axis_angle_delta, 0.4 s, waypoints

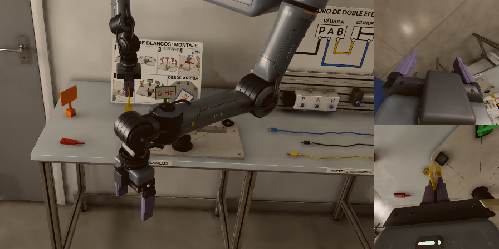R 106 -428 157, 0 0 -100, -83 55 0, 9. L 518 183 242, 0 0 -100, 0 -100 0, 94. Base. Camera 948 779 925, -60 -61 -53, -74 67 7

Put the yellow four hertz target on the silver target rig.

right position: -2.5 -0.7 -0.7; rotation: 0.00 0.00 -1.00 35.8; gripper: 0.4
left position: 0.0 0.0 0.0
base: 0.0 0.0 0.0
